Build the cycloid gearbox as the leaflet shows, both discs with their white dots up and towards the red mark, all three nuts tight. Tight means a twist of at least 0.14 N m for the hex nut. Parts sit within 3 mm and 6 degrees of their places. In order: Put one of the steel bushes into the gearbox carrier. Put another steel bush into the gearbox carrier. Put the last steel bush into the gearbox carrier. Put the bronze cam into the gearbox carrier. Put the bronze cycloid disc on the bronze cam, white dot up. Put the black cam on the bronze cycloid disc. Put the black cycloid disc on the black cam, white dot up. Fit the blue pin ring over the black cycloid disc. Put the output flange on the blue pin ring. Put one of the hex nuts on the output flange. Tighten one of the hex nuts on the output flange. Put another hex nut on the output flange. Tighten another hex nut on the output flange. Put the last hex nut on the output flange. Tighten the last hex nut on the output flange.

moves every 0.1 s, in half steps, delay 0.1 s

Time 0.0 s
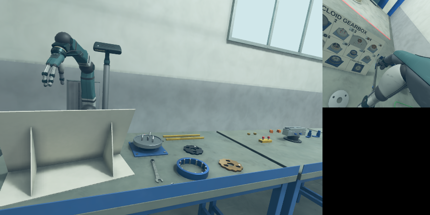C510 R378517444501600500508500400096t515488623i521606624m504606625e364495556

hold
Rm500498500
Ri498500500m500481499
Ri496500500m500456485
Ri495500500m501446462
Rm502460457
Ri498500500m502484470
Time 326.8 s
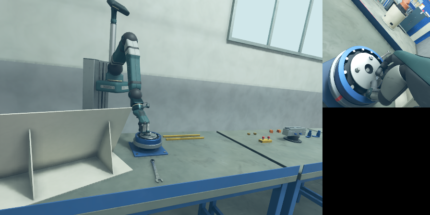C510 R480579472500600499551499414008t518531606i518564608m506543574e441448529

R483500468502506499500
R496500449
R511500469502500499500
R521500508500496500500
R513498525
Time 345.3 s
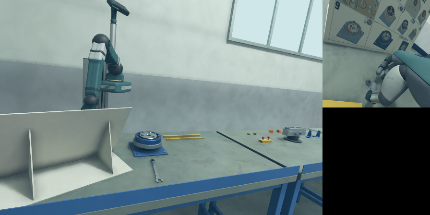C510 R408594454504600500494500400013t517527607i518567608m506543574e404458514

R503530501501506496500
R501516502499502498500
R501508502
Rt500499500
hold
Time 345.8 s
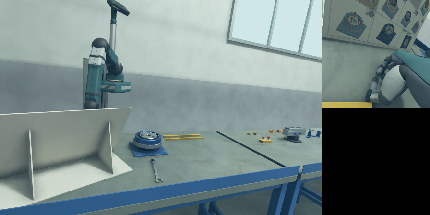C510 R409600454508600499490500400011t518528606i518566608m506543574e404464511

hold
Rt500504500i500495500
hold
Ri500495500
Rt500502500i501495500
Rt500502500i501495500
Rt500498500i501495500
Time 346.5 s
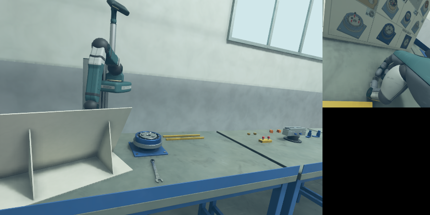C510 R409600454507600499491500400004t518532606i518561608m506543574e404464511

Rt500498500i499500500
Rt500501499i500499499m500500499
Rt500505498i500498498m500500497
Ri501497498
Rt501504499i501496499m500500497
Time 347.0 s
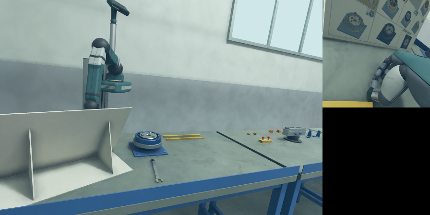C510 R409600454507600499491500400003t518532606i519558607m506543573e404464511

Ri501495499m500500497
Rt500504499m500500497
Rm500500497
Rt500504498m500500497
R503492501
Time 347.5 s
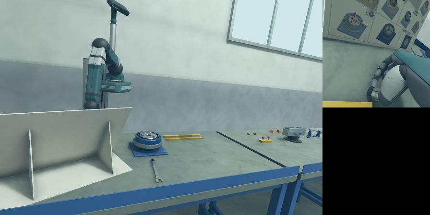C510 R409600454507600499491500400002t518534606i519557608m506543568e404464511

R508474504500498500500i500495497m500500497
R528460510500494500500
R561454520500488500500
R585456527500482500500i501495497m500501499
R599460530500478500500
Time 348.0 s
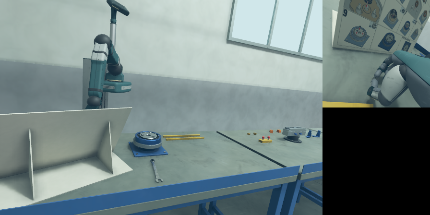C510 R415592456508600499495500400002t518534606i518558608m506543564e408457514

R606464532502476499500
R608466534502476499500
R608466534502476499500
R609468536502476499500
R609468536499478498500
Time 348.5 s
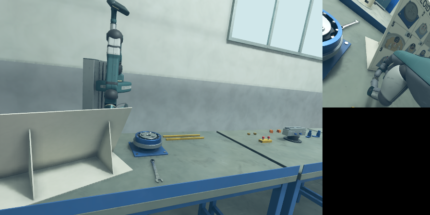C510 R443582465507600501517500401002t518534606i518558608m506544563e422447522

R609468536499478498500
R609468536502476499500
R611470535500476500500
R609480536500478500500
R604494535502480499500
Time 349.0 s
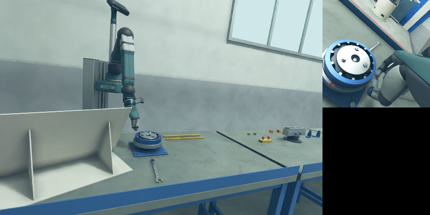C510 R471574475506600503538500408002t518534606i518558608m506544563e436441531

R583508527500484500500
R550522517499490498500
R524522509
hold
hold
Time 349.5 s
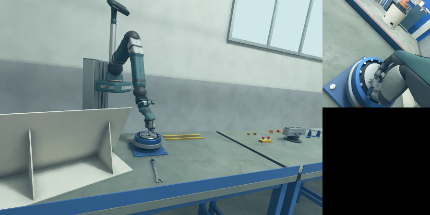C510 R488576480506600504550500413002t518534606i518558608m506544563e445445534

R501500502
hold
R500504500
R500512500
R501514497
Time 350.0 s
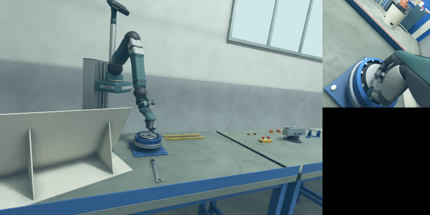C510 R489577481507600504550500413002t518534606i518558608m506544563e445446534

R501512497
R500508500
hold
hold
hold
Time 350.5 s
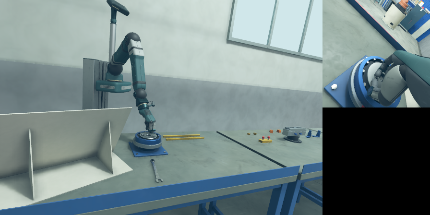C510 R489579480507600504549500413002t518534606i518558607m506544563e446447533

R500500500
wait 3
Rt500502499i501497498
Rt500501500i500499500
Rt500498500i500502500
Rt500496500i499504500
Rt500495501i499504500
Rt500498500i499504500m500500501
Rm500499505
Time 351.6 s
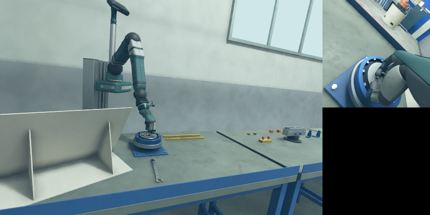C510 R489579481507600504550500413009t518529607i518562608m506544563e446447533

Rm500498507
Rm500499507
Rm500500505
Rm500501504
hold
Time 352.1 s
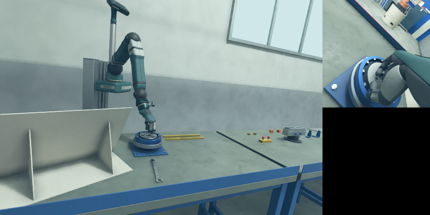C510 R489579480507600504550500413009t518530606i518564608m506543572e446447533

R500500500498498501500
R500500500497492505500
R500500500497488509500
R502500499494486508500
R502500499496488506500
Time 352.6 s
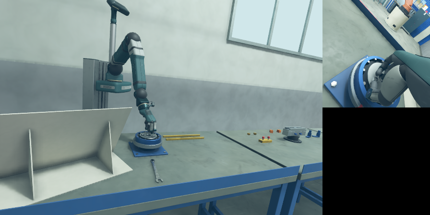C510 R489579480502600502555500417009t518530606i518564608m506543574e446447533

R500500500497494505500
hold
R500500500500500500500
hold
R501500508
R499502523500498500500
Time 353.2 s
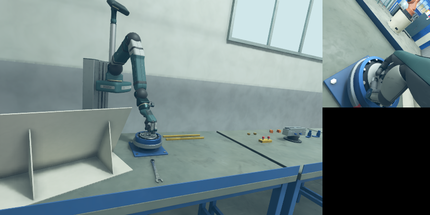C510 R489579480500600500559500419009t518530606i518564608m506543574e446447533

R496502527
R492500509
R487500492500502500500
R477502489500506500500
R482502485
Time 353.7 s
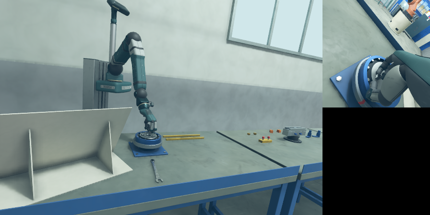C510 R488579483500600500559500419010t518530606i517566608m506544574e446446534

R505500471i501496499
R525500467i501496499
R523500488500498500500i500499500
R519500506500496500500
R523498507500496500500t502502499
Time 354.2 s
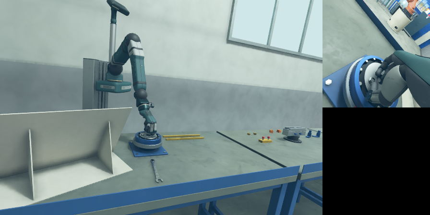C510 R489580478500600500558500418010t515528607i518563608m506544574e446449532

R520500510500496500500t503503499i500501500
R496500525
R473500532500500500500t501503499
R473498513500502500500t500500499
R483500493500504500500t500499500
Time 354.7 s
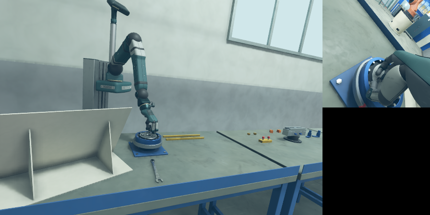C510 R489580484500600500560500420008t518531606i518564608m506544574e447447534

R479502488500506500500
R482500485i500497499
R505500471i500496498
R525500467i500496499
R525500487500498500500i500499500
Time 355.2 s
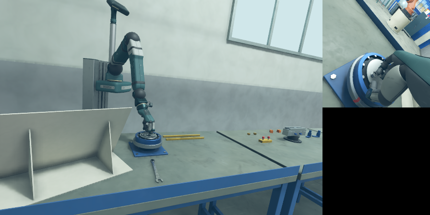C510 R487579479500600500558500418009t518530606i518565608m506544574e445448532

R519500506
R523498507499496498500t502503499i500501500
R518500511500496500500t503503498
R494500525t502504498
R473500532
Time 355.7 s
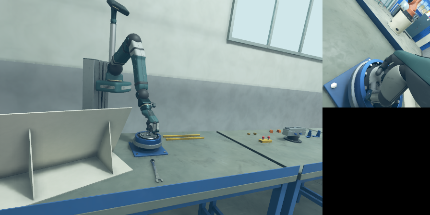C510 R492580480500600500560500420010t518529607i518564608m506544574e448449533

R475498513500502500500t499500500
R483500493500504500500t499499500
R479502488500506500500
R482500485i500497499
R505500471i500496499
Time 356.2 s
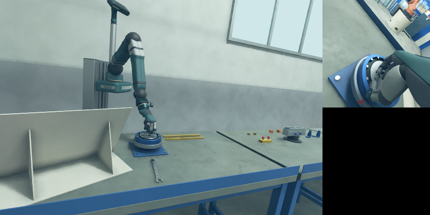C510 R487580482500600500558500419010t518530606i518567608m506544574e446447533

R525500467i500496499
R523502488500498500500i500499500
R519500506500496500500
R523498507500496500500t503502500
R520500510500496500500
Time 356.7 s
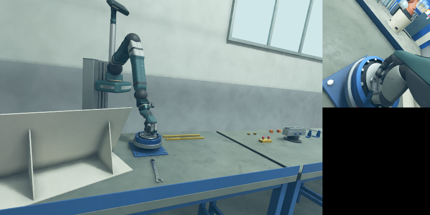C510 R489580479500600500559500419010t515528607i518564608m506544574e447449532

R496500525t503503498
R473500532500500500500
R473498513500502500500t500501500
R483500493500504500500t499500500
R479502488500506500500
